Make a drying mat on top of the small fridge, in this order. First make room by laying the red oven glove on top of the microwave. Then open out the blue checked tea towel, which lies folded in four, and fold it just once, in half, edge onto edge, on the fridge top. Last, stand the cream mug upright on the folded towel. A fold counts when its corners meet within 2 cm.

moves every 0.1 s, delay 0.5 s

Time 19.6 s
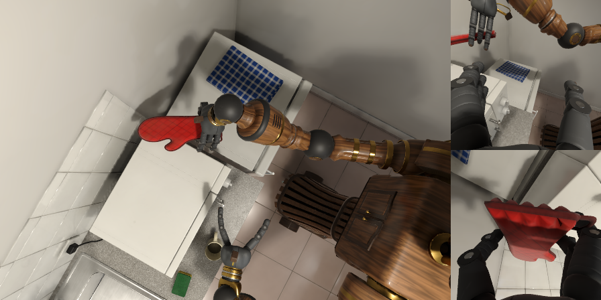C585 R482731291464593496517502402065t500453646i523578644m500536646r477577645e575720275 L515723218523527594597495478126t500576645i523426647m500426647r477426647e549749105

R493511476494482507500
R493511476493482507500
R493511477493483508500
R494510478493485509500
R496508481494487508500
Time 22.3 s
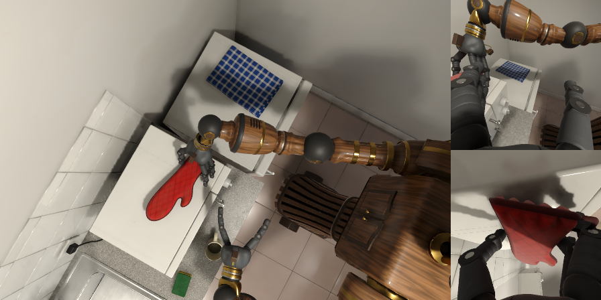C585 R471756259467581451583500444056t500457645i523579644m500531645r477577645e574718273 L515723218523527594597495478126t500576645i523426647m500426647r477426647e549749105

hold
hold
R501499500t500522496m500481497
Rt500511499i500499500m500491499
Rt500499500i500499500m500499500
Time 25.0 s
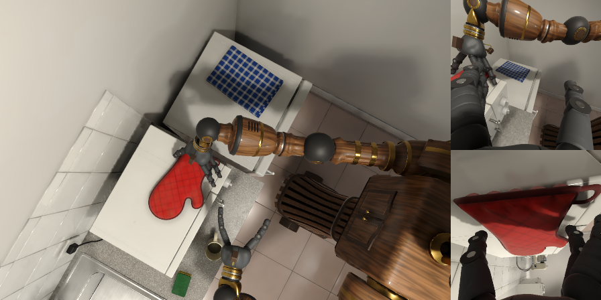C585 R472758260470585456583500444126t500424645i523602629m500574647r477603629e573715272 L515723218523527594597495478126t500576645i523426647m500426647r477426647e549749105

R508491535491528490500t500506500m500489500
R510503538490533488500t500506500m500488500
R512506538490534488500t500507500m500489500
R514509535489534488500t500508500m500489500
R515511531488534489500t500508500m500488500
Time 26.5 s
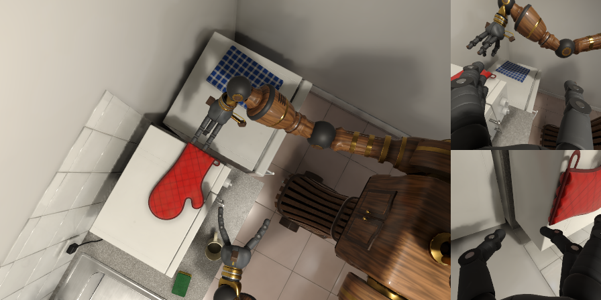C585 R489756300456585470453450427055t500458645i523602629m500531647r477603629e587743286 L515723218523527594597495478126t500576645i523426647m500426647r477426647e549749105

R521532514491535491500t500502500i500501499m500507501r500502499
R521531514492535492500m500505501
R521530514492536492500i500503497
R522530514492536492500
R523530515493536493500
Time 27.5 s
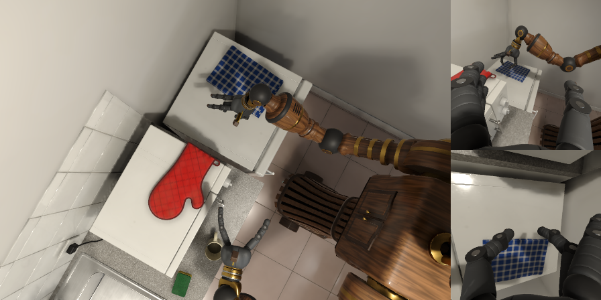C585 R509788317461592495417468546039t500471645i523601631m500527647r477603629e604765283 L515723218523527594597495478126t500576645i523426647m500426647r477426647e549749105

R526530514493536496500
R526531513493537497500
R527531513493537497500
R528531513493537497500
R525526511494532497500
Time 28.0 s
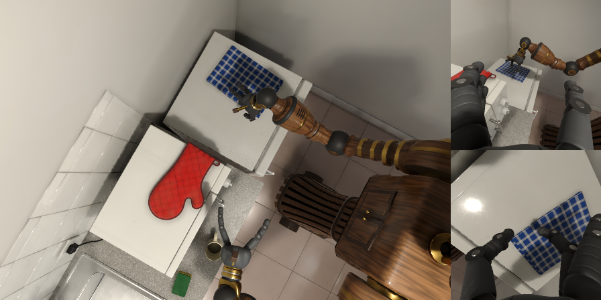C585 R524805325472596506465484592039t500471645i523601631m500528647r477603629e613772282 L515723218523527594597495478126t500576645i523426647m500426647r477426647e549749105

R519519508496524498500
R511511505498514499500
R504505501499505499500
hold
hold
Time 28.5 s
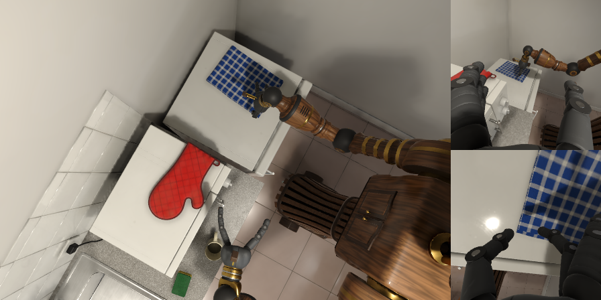C585 R539823333484598508534497594039t500471645i523601631m500528647r477603629e622776286 L515723218523527594597495478126t500576645i523426647m500426647r477426647e549749105

R501501499500500500500
R502510498500501500500
R503521497500503500500
R503525496500503500500
R503524496500502500500
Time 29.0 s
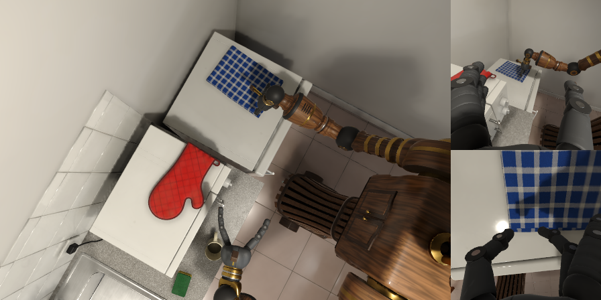C585 R544829335489599507556500583039t500471645i523601631m500528647r477603629e625777287 L515723218523527594597495478126t500576645i523426647m500426647r477426647e549749105

R502515498
R501505499501501501500
hold
R501499500500500500500
hold
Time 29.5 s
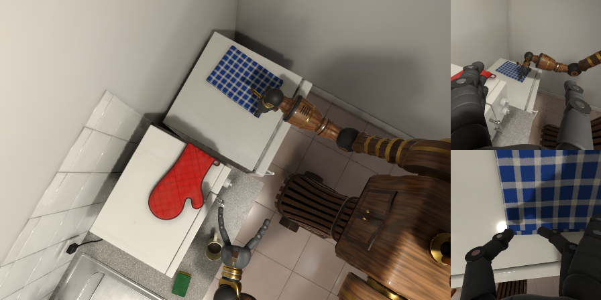C585 R545837334489599508558500581039t500471645i523601631m500528647r477603629e626778286 L515723218523527594597495478126t500576645i523426647m500426647r477426647e549749105

R500501500
R500503500
R500503500
R500502500
R500503500
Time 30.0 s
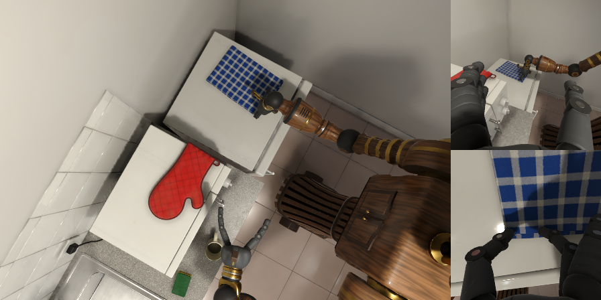C585 R546841333489599508559500581039t500471645i523601631m500528647r477603629e626779285 L515723218523527594597495478126t500576645i523426647m500426647r477426647e549749105

R500504500
R500500500
hold
Rm500501500
hold
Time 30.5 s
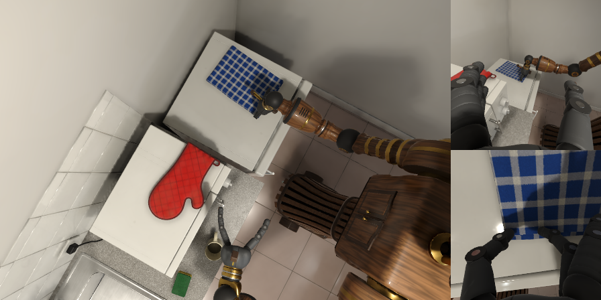C585 R546842333489599508559500581039t500471645i523601631m500528647r477603629e626778285 L515723218523527594597495478126t500576645i523426647m500426647r477426647e549749105

hold
hold
Ri500502498
Rt500504500m500496500
R501501500
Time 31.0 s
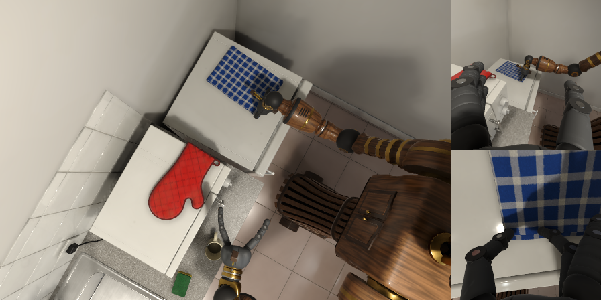C585 R546842333489599508559500581039t500471645i523601631m500528646r477603629e626778285 L515723218523527594597495478126t500576645i523426647m500426647r477426647e549749105

Rt500504500m500496500
R500502500t500504500m500496500
Rt500504500m500496500
R500501499t500504500
Rt500504500m500496500
Rt500504500m500496500
Rt500504500
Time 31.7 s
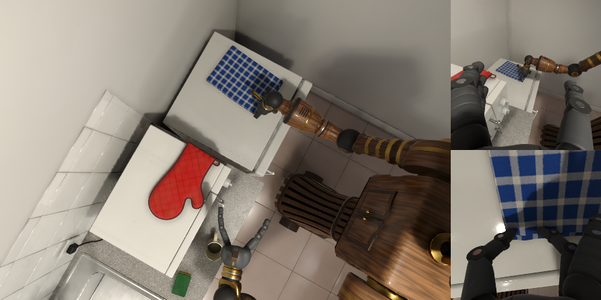C585 R546842333489599509559500581033t500474645i523600632m500525646r477603629e626778285 L515723218523527594597495478126t500576645i523426647m500426647r477426647e549749105

Rt500504500m500496500
R500502500t500505500m500496500
Rm500495500
Rt500505500
Rt500505500m500501500
Rt500505500m500501500
R500501499t500505500
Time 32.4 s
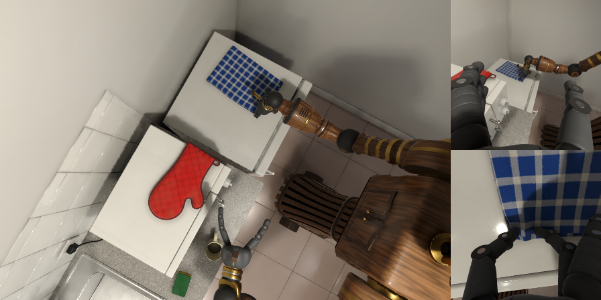C585 R546842333489599509559500581024t500480645i523600632m500521646r477603629e626778285 L515723218523527594597495478126t500576645i523426647m500426647r477426647e549749105

Rt500506500
R501502500t500506500
Rt500506500
Rt500506499
Rt500507499
Rt500507499
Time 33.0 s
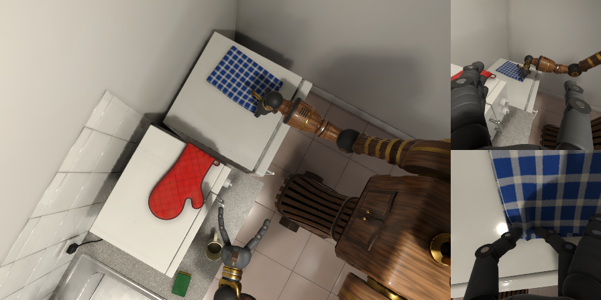C585 R546842333489599509559500581019t500485645i523600632m500522647r477603629e626778285 L515723218523527594597495478126t500576645i523426647m500426647r477426647e549749105

hold
Rt500506500
Rt500507496i500502498m500488496r500499501
Rt500519489i500499500m500469487r500497503
Rt500528480i500496503m500455473r500493506
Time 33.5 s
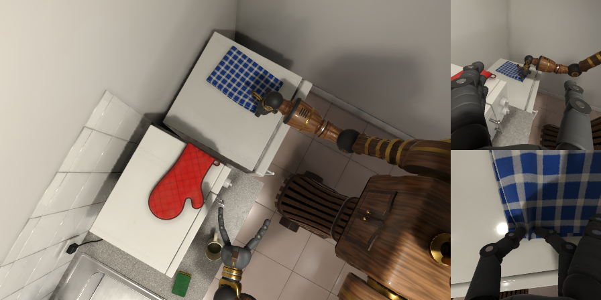C585 R546842333488599508559500581014t500491645i523600632m500522647r477603629e626778285 L515723218523527594597495478126t500576645i523426647m500426647r477426647e549749105

Rt500528480i500494504m500456472r500493506
Ri500495503r500493506
Ri500497502r500493505
Rr500494504
Ri500501499r500495503
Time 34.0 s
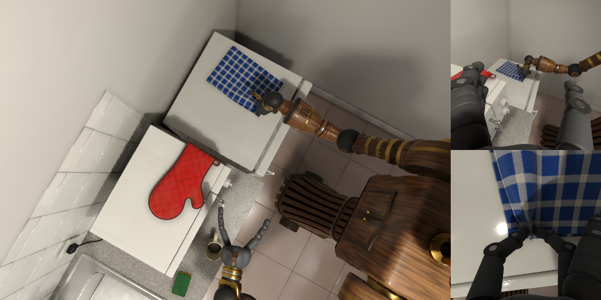C585 R546842333489599509559500581003t500497644i523599633m500518646r477602630e626778285 L515723218523527594597495478126t500576645i523426647m500426647r477426647e549749105

Rr500494504
Rr500494504
Rr500494503
R500498500r500498501
R500492500r500499500
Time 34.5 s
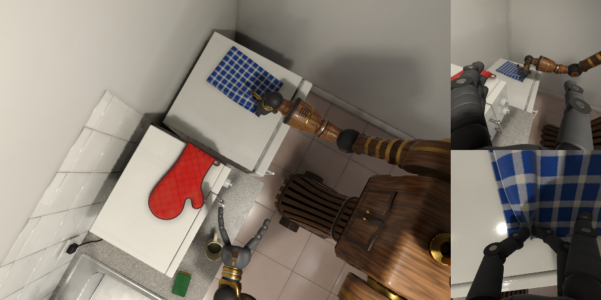C585 R546842333489599509559500581001t500498643i523587641m500517645r477591639e626778285 L515723218523527594597495478126t500576645i523426647m500426647r477426647e549749105

R500485500r500497501
R500478500
R500472500r500496502
R500468500r500496502
R500466500
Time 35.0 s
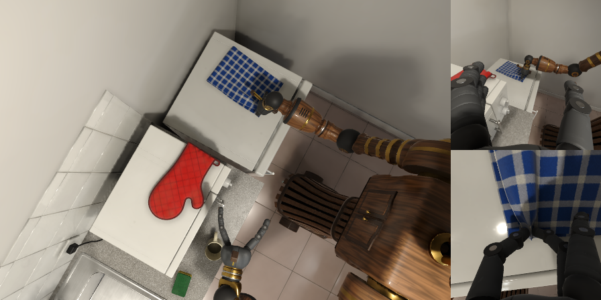C585 R546840333489599508559500581001t500498643i523584643m500517645r477584643e626779285 L515723218523527594597495478126t500576645i523426647m500426647r477426647e549749105

R500466500
R500469500
R501474500
R501482500
R500492500
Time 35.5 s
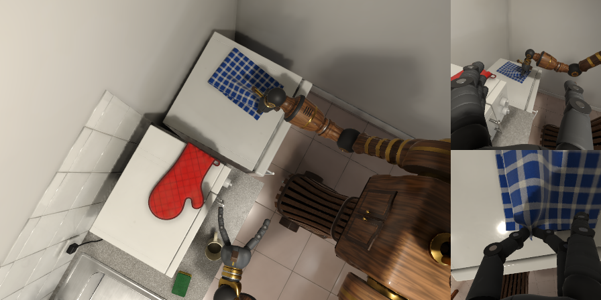C585 R546827333488599509559500581001t500498643i523584643m500517645r477579645e626778285 L515723218523527594597495478126t500576645i523426647m500426647r477426647e549749105

hold
hold
hold
hold
hold
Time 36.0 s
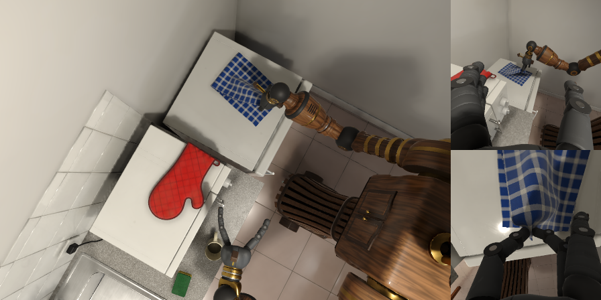C585 R546813333489599508559500581001t500498643i523584643m500517645r477578645e625777287 L515723218523527594597495478126t500576645i523426647m500426647r477426647e549749105

hold
R500500500
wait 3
R500495500500500501500
R500489500501500502500
R500484500502499503500
R500479500503499504500
R500473500504498505500
R500469500504497505500
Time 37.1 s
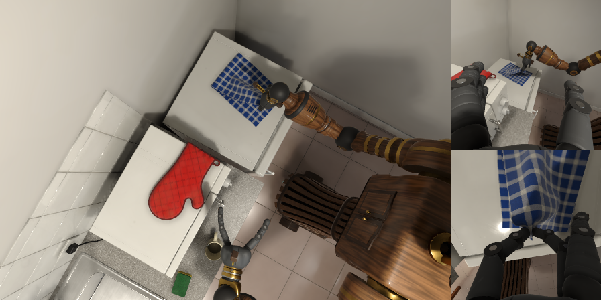C585 R546813333488599508559500581001t500498643i523584643m500517645r477578645e625777287 L515723218523527594597495478126t500576645i523426647m500426647r477426647e549749105

R499466500505496505500
R499465500505495506500
R499465500505495506500
R500464500506494506500
R500464500506493506500
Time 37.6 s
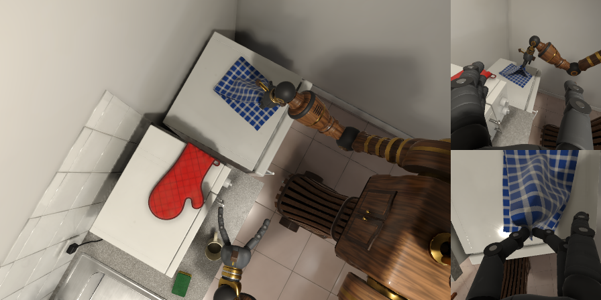C585 R545802334481597513557500582001t500498643i523584643m500517645r477578645e626778287 L515723218523527594597495478126t500576645i523426647m500426647r477426647e549749105

R500465500506493505500
R499465499506491505500
R499465498507488505500
R499465498508486504500
R499465498509485504500
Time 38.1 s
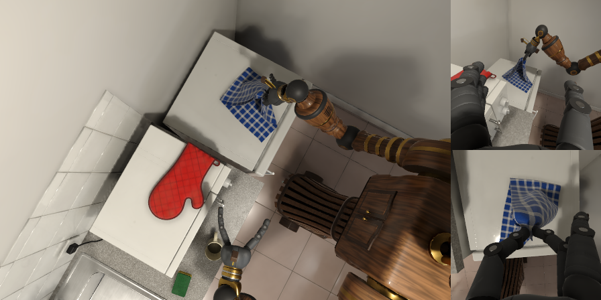C585 R544780334467592521548497588001t500498643i523584643m500517645r477578645e625777289 L515723218523527594597495478126t500576645i523426647m500426647r477426647e549749105

R499464497510483504500
R499464497510482503500
R499465496511481503500
R498465496512480503500
R498465496513479503500i500505497
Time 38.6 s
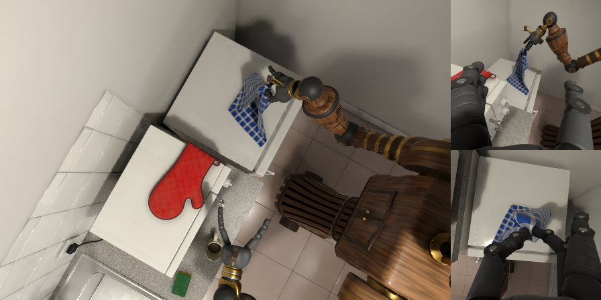C585 R544763333455586525530488595001t500498643i523584643m500517645r477578645e623775292 L515723218523527594597495478126t500576645i523426647m500426647r477426647e549749105

R498465495513479503500
R498465495513479502500
R498465494514478502500
R497464493516477503500
R497464492517476503500
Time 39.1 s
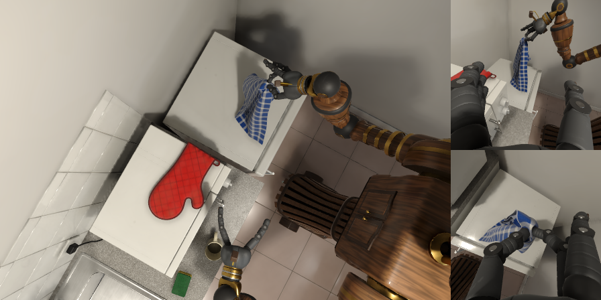C585 R542743331442578524496468595001t500498643i523584643m500516645r477578645e621770299 L515723218523527594597495478126t500576645i523426647m500426647r477426647e549749105

R496465490518474503500
R496465489520473503500
R496465489521473504500
R495465488522473505500
R495465488522472505500
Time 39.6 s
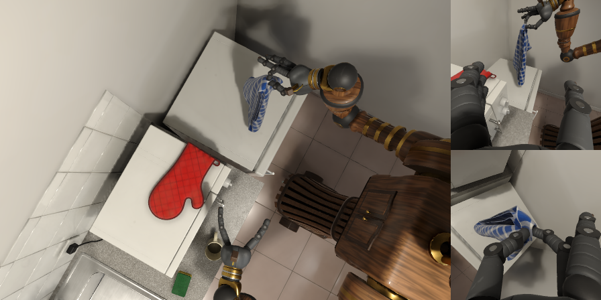C585 R540723328429569517461442572001t500498643i523589640m500516645r477578645e617762307 L515723218523527594597495478126t500576645i523426647m500426647r477426647e549749105

R495464488523473505500
R495464488523474507500
R495465487523474507500
R495465487524474508500
R495465487524473509500
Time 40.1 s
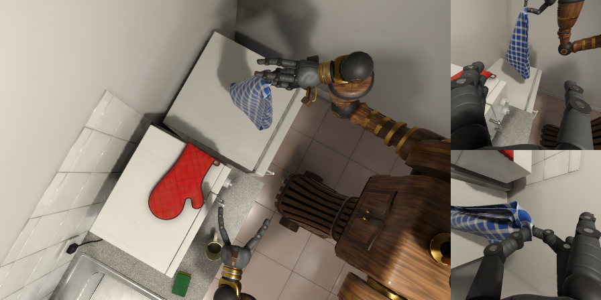C585 R537704321420560503442421517001t500498643i523589640m500516645r477578645e612751314 L515723218523527594597495478126t500576645i523426647m500426647r477426647e549749105

R494465486525473510500
R494464485525473511500
R494465485525474512500
R494465485524475512500
R495467486522478512500
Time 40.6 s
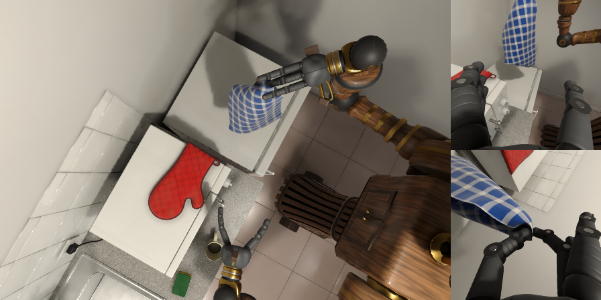C585 R534684314415551486460421453000t500498643i523589640m500516645r477578645e605738318 L515723218523527594597495478126t500576645i523426647m500426647r477426647e549749105

R495469488519481512500
R496472489515483511500
R497474491512485510500
R497476492511488509500
R497478493509490508500
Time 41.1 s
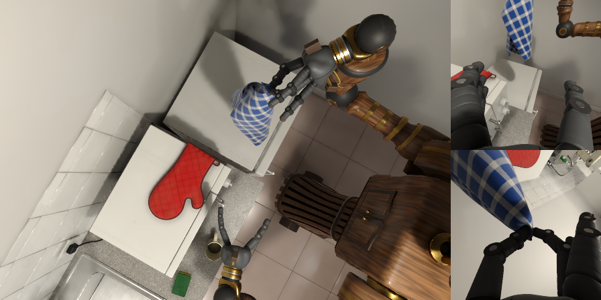C585 R531664305417545467509451413000t500499643i523589640m500516645r477578645e597723318 L515723218523527594597495478126t500576645i523426647m500426647r477426647e549749105

R498480493507492507500
R498482494506493506500
R499484495505494505500
R499486496504495504500
R499489497503496503500
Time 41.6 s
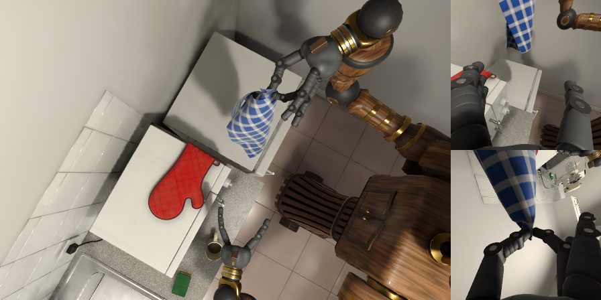C585 R528650300421540454541480411000t500499643i523589640m500517645r477578645e592711317 L515723218523527594597495478126t500576645i523426647m500426647r477426647e549749105

R500491498502497503500
R500493498502498502500
R500495499502498501500
R500497499501499501500
hold
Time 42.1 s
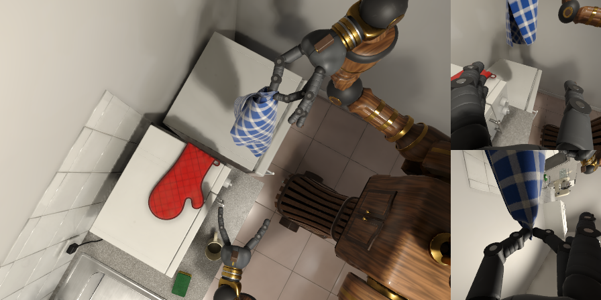C585 R527641297423538449553493416000t500499643i523589640m500517645r477578645e590702315 L515723218523527594597495478126t500576645i523426647m500426647r477426647e549749105

hold
hold
hold
Li500499500r500499500
Li500492496r500492496
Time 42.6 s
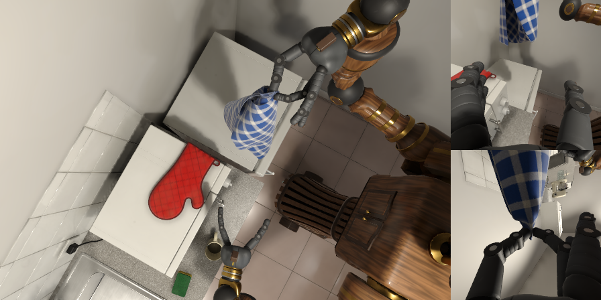C585 R527638296424537447556497417000t500499643i523589640m500517645r477578645e589699315 L515723218523527594597495478126t500576645i523426647m500426647r477426647e549749105

Li500483492r500483492
Li500481489r500481489
hold
Li500491493r500491493
hold
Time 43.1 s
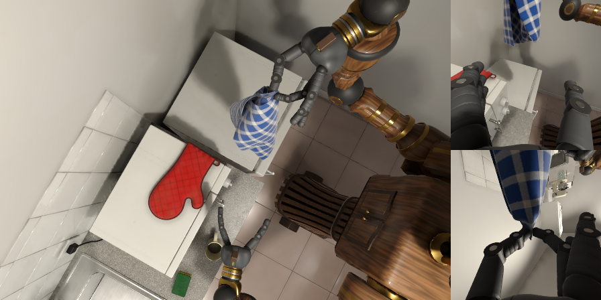C585 R527638296424537447556497417000t500499643i523589640m500517645r477578645e589699315 L515723218523527594597495478126t500576645i523424646m500426647r477424646e549749105

Lr500492494
Li500494495
Li500496497
Li500495496r500496496
Lr500496496
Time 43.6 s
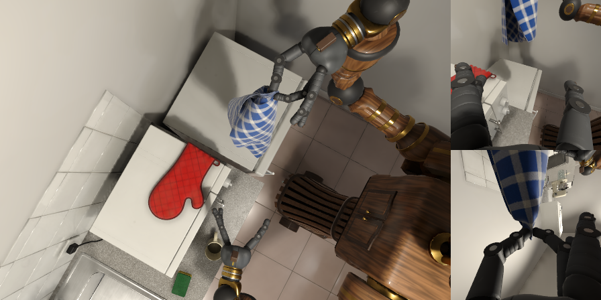C585 R527638296424537447556497417000t500499643i523589640m500517645r477578645e589699315 L515723218523527594597495478126t500576645i523408638m500426647r477408638e549749105

Li500496496
Li500496496r500497498
hold
Li500497498r500496496
hold
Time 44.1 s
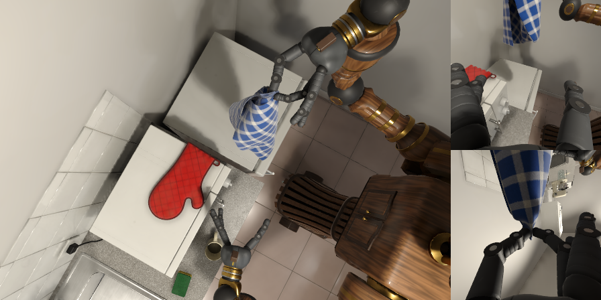C585 R527638296424537447556497417000t500499643i523589640m500517645r477578645e589699315 L515723218523527594597495478126t500576645i523402633m500426647r477401633e549749105

Li500496496
hold
Li500498498
hold
hold
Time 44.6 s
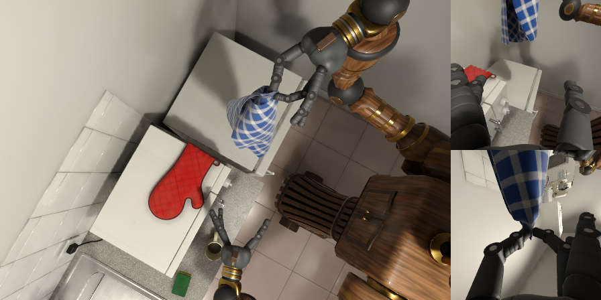C585 R527638296424537447556497417000t500499643i523589640m500517645r477578645e589699315 L515723218523527594597495478126t500576645i523400632m500426647r477399630e549749105

hold
hold
hold
hold
hold
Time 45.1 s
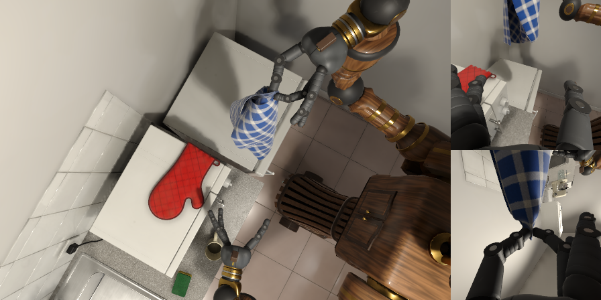C585 R527638296424537447556497417000t500499643i523589640m500517645r477578645e589699315 L515723218523527594597495478126t500576645i523397629m500426647r477398629e549749105

hold
hold
hold
hold
hold
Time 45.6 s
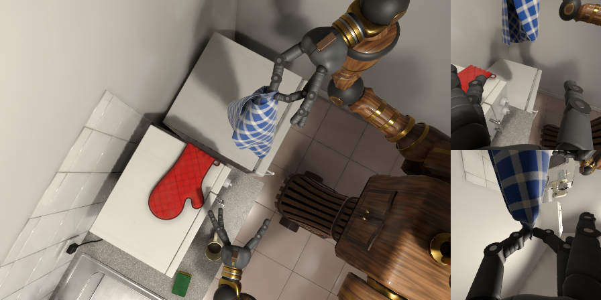C585 R527638296424537447556497417000t500499643i523589640m500517645r477578645e589699315 L515723218523527594597495478126t500576645i523397629m500426647r477398629e549749105

hold
hold
hold
hold
L497500506t500494500m500506500
L494502514501500501500t500488500m500512500
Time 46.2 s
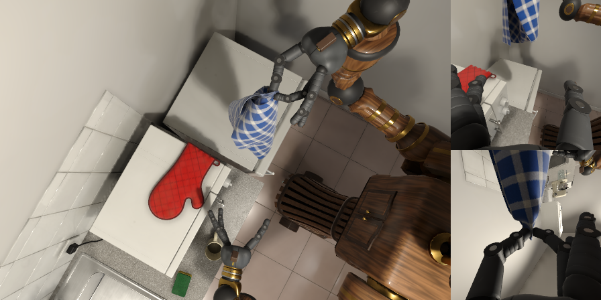C585 R527638296424537447556497417000t500499643i523589640m500517645r477578645e589699315 L515723218523527594597495478126t500576645i523397629m500426647r477398629e549749105

L491503520502499501500m500512500
L490503524502499502500t500490499m500511499
L490503526502499502500t500492500m500511500
L492504526502498501500t500493500m500511500
L494504526502498501500t500494500m500512500
L495503526502498501500t500494500m500512500
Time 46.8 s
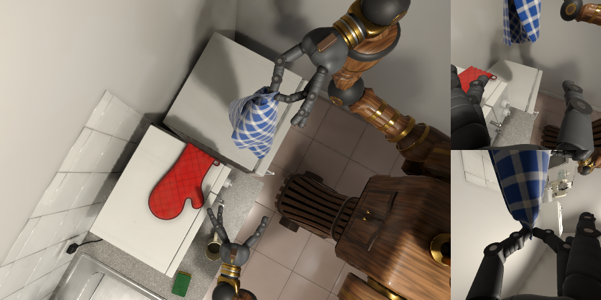C585 R527638296424537447556497417000t500499643i523589640m500517645r477578645e589699315 L513724222523526594597496478116t500568646i523397629m500434647r477398629e548757116

L497503524502498501500t500493499m500512500
L499503522502498501500t500492499m500512500
L500503520502498500500t500491500m500512500
L500503519501498500500t500491500m500512500
L501503518501498500500t500491500m500510500
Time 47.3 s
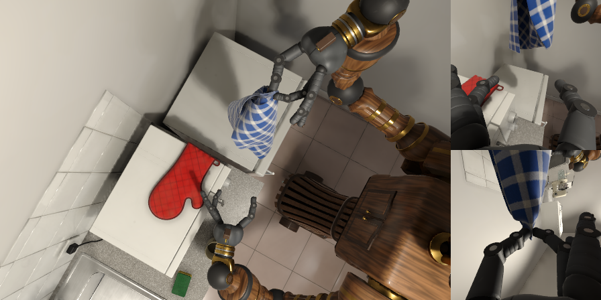C585 R527638296424537447556497417000t500499643i523589640m500517645r477578645e589699315 L509726235520522595598499479091t500558646i523397629m500449647r477398629e548767136

L501502518501498500500t500491500m500505500
L501502519501498500500t500491500m500504500
L502502519501498500500t500489500
L503502518501498500500t500488500
L503502518501498500500t500497500m500506499
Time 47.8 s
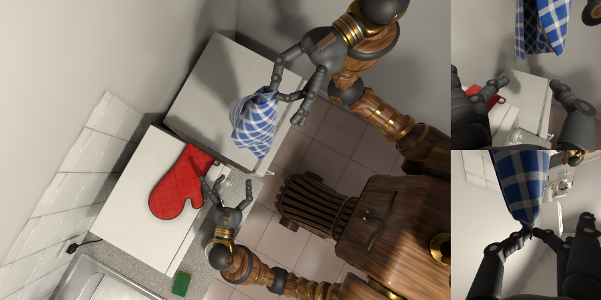C585 R527638296424537447556497417000t500499643i523589640m500517645r477578645e589699315 L508728249517519597599500483062t500547645i523397629m500468647r477398629e552773156

L504503518501498500500t500488497i500504504m500520494r500503503
L505503518501498500500t500498500i500500501m500501500r500499500
L505502518501498500500t500496500m500495501
L505502518501497500500r500499499
L505502514i500499499
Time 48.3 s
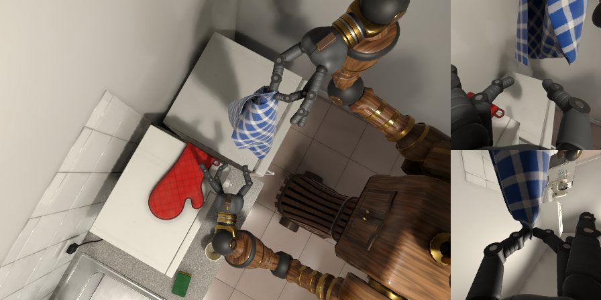C585 R527638296424537447556497417000t500499643i523589640m500517645r477578645e589699315 L508729258514517598599500486045t500535645i523397629m500473647r477398629e556775167

L504501510501499499500i500498498r500499499
Lr500497497
Lm500499500r500497497
hold
hold
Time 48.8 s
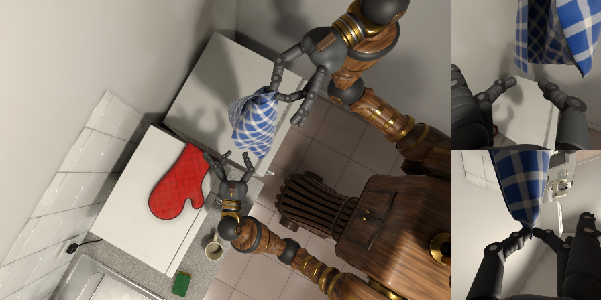C585 R527638296424537447556497417000t500499643i523589640m500517645r477578645e589699315 L511731269510515598600500490036t500529645i523399631m500476646r477398630e563776179

Lr500497497
hold
L501499500
L501499500
hold
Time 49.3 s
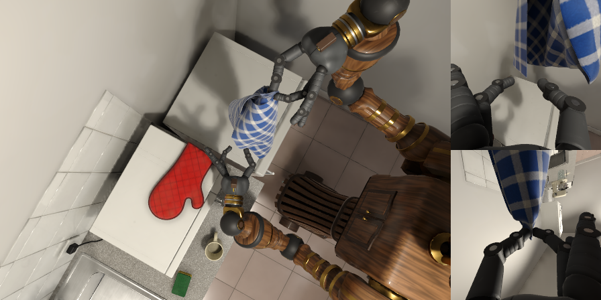C585 R527638296424537447556497417000t500499643i523589640m500517645r477578645e589699315 L511731271509514599600499491038t500529645i523399631m500473647r477400631e565777182

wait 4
L501500507
L501501514
L501501517
L501501517
L501501517
